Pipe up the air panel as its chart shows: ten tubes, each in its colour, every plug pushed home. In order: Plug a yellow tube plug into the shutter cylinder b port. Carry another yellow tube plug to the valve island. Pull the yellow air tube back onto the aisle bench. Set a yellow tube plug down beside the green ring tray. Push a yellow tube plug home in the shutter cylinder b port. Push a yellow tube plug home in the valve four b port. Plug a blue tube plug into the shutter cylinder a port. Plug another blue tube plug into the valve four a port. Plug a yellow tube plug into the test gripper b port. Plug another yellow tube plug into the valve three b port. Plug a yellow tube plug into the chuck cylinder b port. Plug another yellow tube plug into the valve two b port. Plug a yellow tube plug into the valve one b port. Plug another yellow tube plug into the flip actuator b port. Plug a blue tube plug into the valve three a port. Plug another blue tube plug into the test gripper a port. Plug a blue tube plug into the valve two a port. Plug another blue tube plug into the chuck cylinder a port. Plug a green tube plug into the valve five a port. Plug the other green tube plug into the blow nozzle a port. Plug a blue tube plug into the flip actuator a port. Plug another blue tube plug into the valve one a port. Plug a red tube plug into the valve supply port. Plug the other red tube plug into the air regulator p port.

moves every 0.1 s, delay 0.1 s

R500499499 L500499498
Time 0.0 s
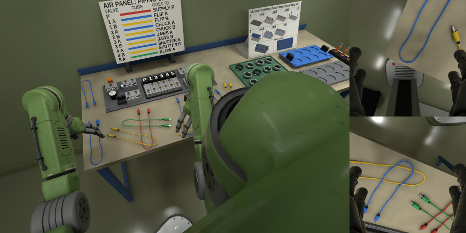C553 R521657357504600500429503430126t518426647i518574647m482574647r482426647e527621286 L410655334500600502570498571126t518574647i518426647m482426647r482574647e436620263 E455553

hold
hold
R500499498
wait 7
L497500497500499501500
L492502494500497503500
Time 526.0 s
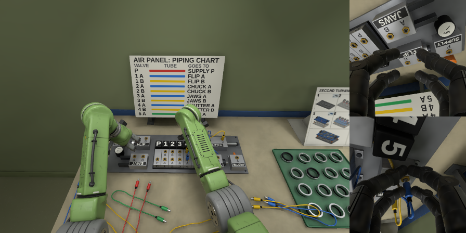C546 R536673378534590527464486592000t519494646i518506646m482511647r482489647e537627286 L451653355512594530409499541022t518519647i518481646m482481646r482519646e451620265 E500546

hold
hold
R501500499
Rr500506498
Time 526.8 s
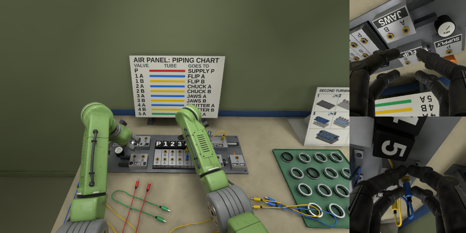C546 R536673378534590527464486592000t519492646i518507646m482512647r482488646e537627286 L451653355512594530409499541022t518519647i518481646m482481646r482519646e451620265 E500546

Rm500504501r500495501
Rm500502500
Rt500499500i500501500r500497500
hold
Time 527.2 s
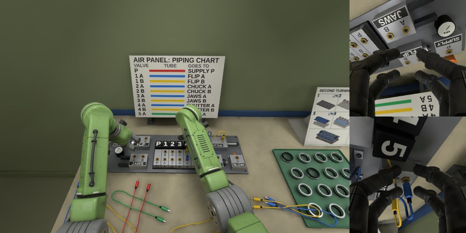C546 R536673378534590527464487592016t519484647i518516647m482516647r482484647e537627286 L451653354512594530409499541022t518519647i518481646m482481646r482519646e451620264 E500546

Rr500498500
hold
Rr500499501
R501499499499501501500
R501498499497501502500
R501497500494501502500
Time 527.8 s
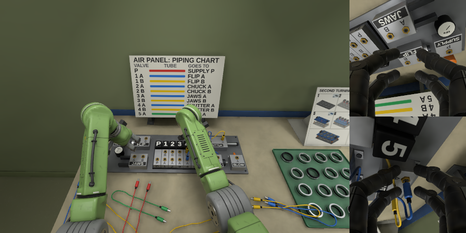C546 R536673378534590526464487592017t519484647i518516647m482517646r482482647e537627286 L451653354512594530409499541022t518519647i518481646m482481646r482519646e451620265 E500546

R501497501493502503500r500500501
R501498501493502504500
R501498500493502504500r500501500
R501497499494502504500
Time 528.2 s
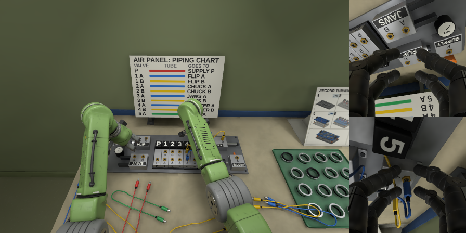C546 R536672378530594517467494594017t519484647i518516647m482517646r482482647e537623291 L451653354512594530409499541022t518519647i518481646m482481646r482519646e451620264 E500546

R502497499494502505500
R502497500494502505500
R501498500495501505500
R501498500496501505500
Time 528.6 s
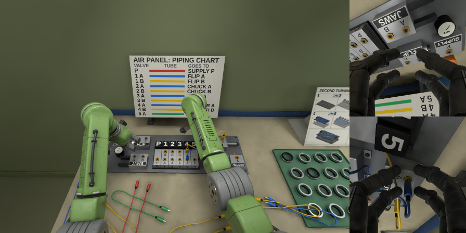C546 R536672378525597507469500595017t519484647i518516647m482517646r482483647e538618296 L451652354512594531409499541022t518519647i518481646m482481646r482519646e451620264 E500546

R502498500497501504500
R501498499
hold
hold
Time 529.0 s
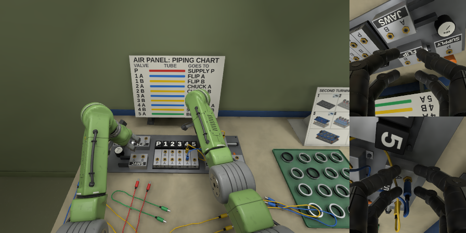C546 R536671378520598503470503595017t519484647i518516647m482517646r482483647e539616298 L451653354512594530409499541022t518519647i518481646m482481646r482519646e451620264 E500546

hold
R501500499
R502500499t500503500i500497500m500498500r500504499
Rt500505500i500495500m500496500r500506499
Rt500505500i500495500m500496500r500506500
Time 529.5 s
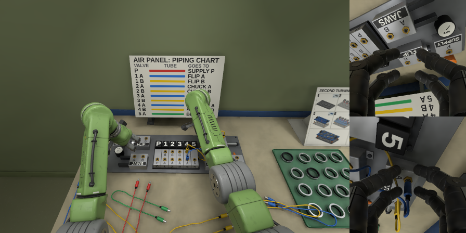C546 R536671378520598503470503595015t519484647i518516647m482517646r482484647e539616298 L451652354512594530409499541022t518519647i518481646m482481646r482519646e451620264 E500546

Rt500505500i500494500m500496500r500505500
Rt500505500i500494500m500501500r500499500
Rt500505500i500494500m500501500
Rt500505500i500494500
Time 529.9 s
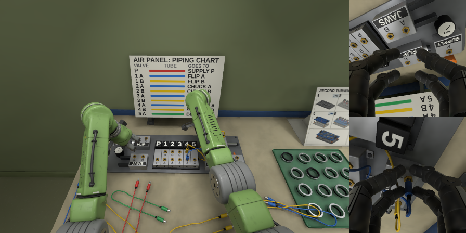C546 R536671378520598503470503595002t519491647i518509647m482514647r482488647e539616298 L451652354512594530409499541022t518519647i518481646m482481646r482519646e451620264 E500546

Rt500505500i500494500m500499500
Rt500506500i500493499
R500501499t500504498i500493497m500496499r500504499
R500503499t500513493i500480490m500483493r500517493
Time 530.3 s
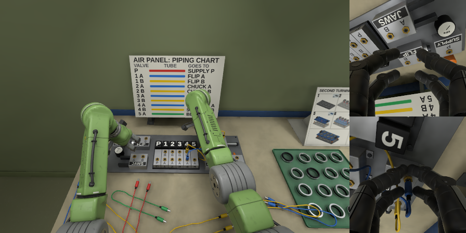C546 R536671378520598503470503595000t519494648i518506649m482515647r482487647e539616298 L451653354512594530409499541022t518519647i518481646m482481646r482519646e451620264 E500546

R500504498t500522487i500467480m500470485r500530485
R500505498t500529482i500460471m500463477r500537477
R500506499t500528482i500460470r500536477
R501507499
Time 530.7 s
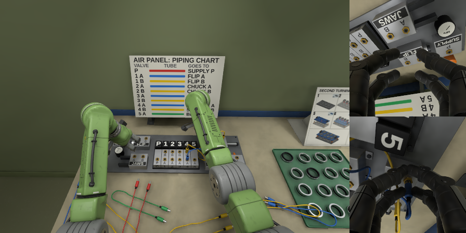C546 R536672378520598503470503595000t519496647i518505648m482512646r482490646e539617298 L451652354512594531409499541022t518519647i518481646m482481646r482519646e451620265 E500546

R501508499i500460471
R501509498r500535478
R501511498
R501512498
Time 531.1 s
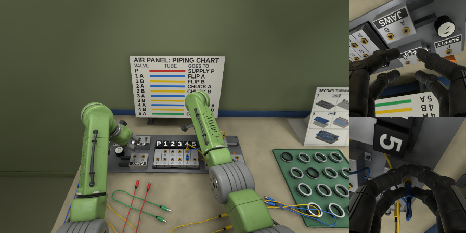C545 R536673379520598504470502596000t519496647i518505648m482511645r482490645e539617299 L451653355512594531409499541022t518519647i518481646m482481646r482519646e451620265 E500546

R501512499
R501511499
hold
Rm500465479
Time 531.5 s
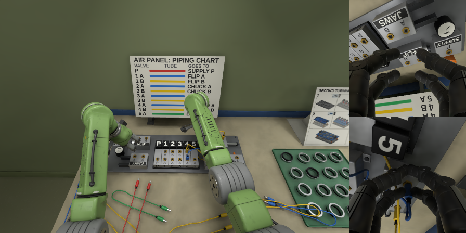C545 R536675379521598504471502596000t519496647i518505648m482511645r482490645e539617300 L451652355512594531409499541022t518519647i518481646m482481646r482519646e451620266 E500546

hold
hold
R502509498
R502507498
R502505499
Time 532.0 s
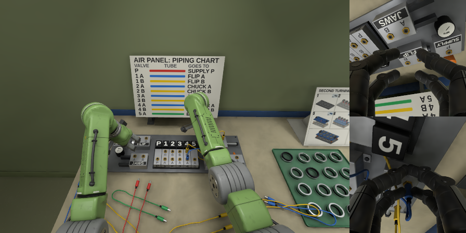C545 R536674379521598504471502596000t519496647i518505648m482511645r482490645e539617299 L451653355512594531409499541022t518519647i518481646m482481646r482519646e451620266 E500546

R502503499
R502502499
R502500499
R502499499
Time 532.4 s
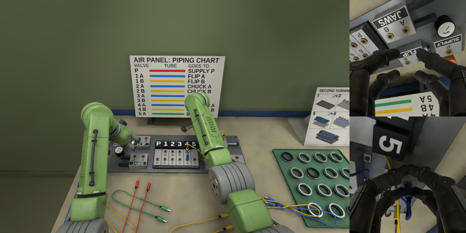C546 R536674379520598503470503596000t519496647i518505648m482511645r482490645e539617299 L451652355512594530409499541022t518519647i518481646m482481646r482519646e451620265 E500546

R502498499
hold
R502498499
hold
Rm500464478
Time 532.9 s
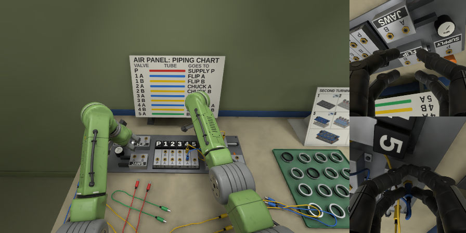C546 R536674378520598503470503595000t519496647i518505648m482511646r482490645e539617298 L451652354512594530409499541022t518519647i518481646m482481646r482519646e451620264 E500546

hold
R501499499
R501500499i500461471m500465478r500535478
Rt500518489i500471481m500474486r500526486
Rt500500496i500494493m500492496r500507496
Rt500487500i500512499m500506501r500493501
Rt500486501i500514500m500508501r500491501
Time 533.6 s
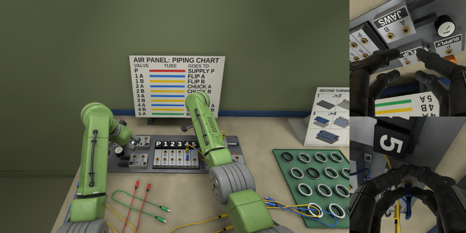C546 R536674378520598503470503595000t519494646i518505647m482512646r482490646e539617298 L451652354512594530409499541022t518519647i518481646m482481646r482519646e451620265 E500546

Rt500489501m500508501r500490501
Rm500505500r500492501
Rt500499500m500501500r500494501
hold
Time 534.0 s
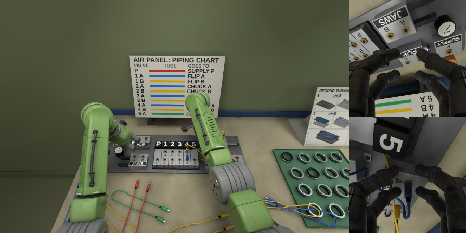C546 R536674378520598503470503595021t519481646i518518647m482520647r482481646e539617298 L451653354512594530409499541022t518519647i518481646m482481646r482519646e451620264 E500546

hold
hold
R496495498r500499500
R492490496501500499500m500499500r500501500
R490482493501498498500r500502500
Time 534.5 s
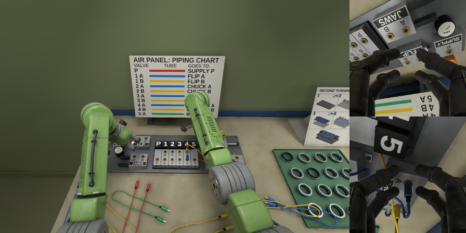C546 R535673378520598503470503595022t519481647i518519647m482519647r482478647e539617298 L451653354512594530409499541022t518519647i518481646m482481646r482519646e451620264 E500546

R492476490501495498500r500503500
R495472488501490498500
R498471487500486498500
R499473487500484499500
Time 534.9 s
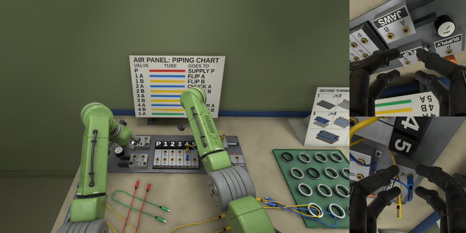C546 R532663374522597507460502592022t519481647i518519647m482519646r482481647e538616294 L451653354512594530409499541022t518519647i518481646m482481646r482519646e451620264 E500546

R500476488500484499500
R501480490500484499500
R501483491500484499500
R501487492500484500500
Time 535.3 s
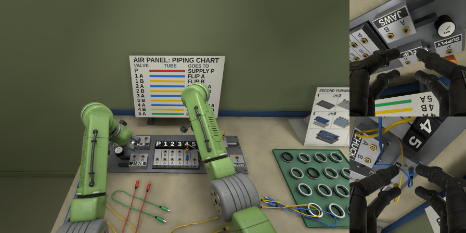C546 R532653370521597513440502580022t519481647i518519647m482519646r482481647e538616289 L451652354512594530409499541022t518519647i518481646m482481646r482519646e451620265 E500546

R501491494499483500500
R503493495499483500500
R505495496500484500500
R508496496500484500500
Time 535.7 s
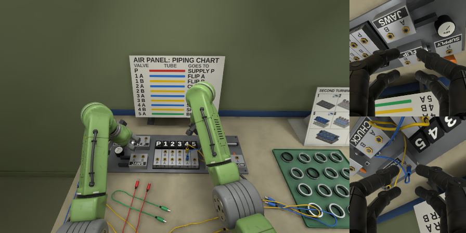C546 R533650368517597518423502563022t519481647i518519647m482519646r482481647e540617286 L451653355512594530409499541022t518519647i518481646m482481646r482519646e451620265 E500546

R509496497500484500500
R512496497500484500500
R514497497500483500500
R516497497500483500500
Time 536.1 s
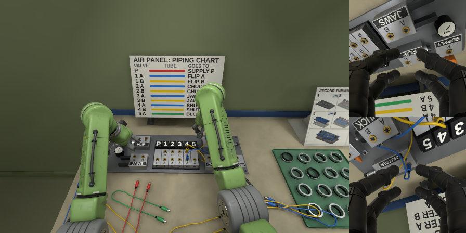C546 R537648367513597522410502543022t519481647i518519647m482519646r482481647e543619283 L451653355512594530409499541022t518519647i518481646m482481646r482519646e451620265 E500546

R518497497500484500500
R521498497499484500500
R522498498499484500500
R523498498500483500500
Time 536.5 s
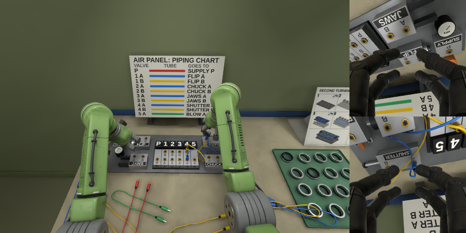C546 R544647366507597523402502520022t519481647i518519647m482519646r482481647e547621282 L451652355512594530409499541022t518519647i518481646m482481646r482519646e451620265 E500546

R525498498500483500500
R527498498500484499500
R528498499500484499500
R527499499499485500500
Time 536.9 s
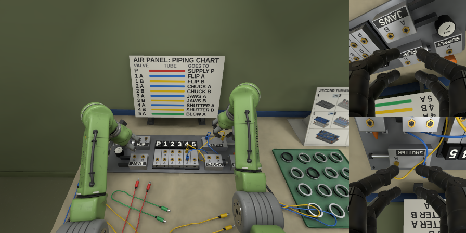C546 R555647366502597524400503496022t519481647i518519647m482519646r482481647e552622282 L451652355512594530409499541022t518519647i518481646m482481646r482519646e451620265 E500546

R525499499499486500500
R521499499500489500500
R515499498500492500500
R508498498
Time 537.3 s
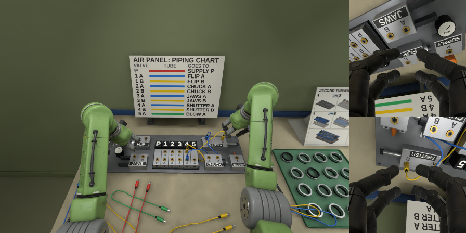C546 R564647366497597523403502477022t519481647i518519647m482519646r482481647e557621283 L451652355512594530409499541022t518519647i518481646m482481646r482519646e450620265 E500546

hold
hold
hold
hold
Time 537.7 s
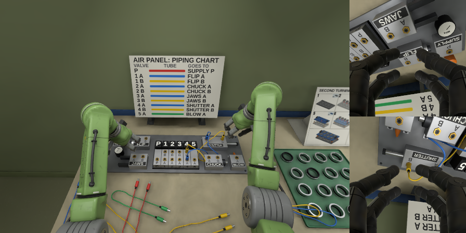C546 R566647366496597523403502475022t519481647i518519647m482519646r482481647e558621283 L451652355512594530409499541022t518519647i518481646m482481646r482519646e450620265 E500546

hold
B493499500
B480498500
B466497500
B454496500
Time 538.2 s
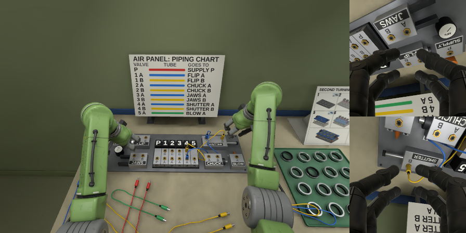C546 R566647364496597522403502475022t519481647i518519647m482519646r482481647e558621280 L451653353512595530409499541022t518519647i518481646m482481646r482519646e451620261 E500546

B444494500
B438494500
B437494500
B439494500
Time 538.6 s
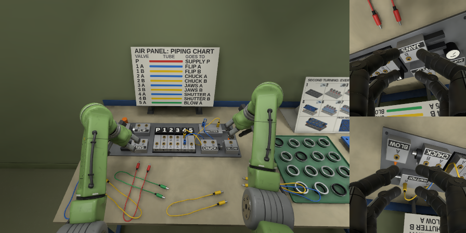C546 R566646365497597523403502475022t519481647i518519647m482519646r482481647e558621283 L451652354512594531409499541022t518519647i518481646m482481646r482519646e451620264 E500546

R499502504 B445494500
B454495499
B466497499
B480498500
